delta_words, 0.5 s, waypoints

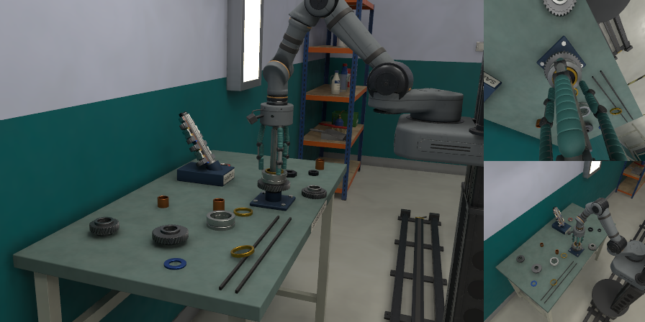R 111 397 1464, 0 100 0, 95 0 -31, 71. Base. Camera 516, 1 25 97, 100 -2 0

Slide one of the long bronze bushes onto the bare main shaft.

R right 6 up 154 away 11 close 18
